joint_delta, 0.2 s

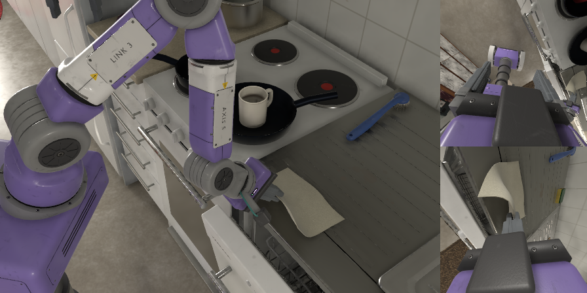R joints 45 29 -44 140 -44 -57 -75, 166 -546 989, 49 -49 -72, 51 -51 69, 2. L joints -34 34 1 86 -18 73 43, 427 -44 1226, 0 0 -100, 0 -100 0, 94. Torso joints 355. Camera -465 -574 1723, 71 16 -69, 20 -98 -2

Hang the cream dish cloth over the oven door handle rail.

R453429487488469620536501
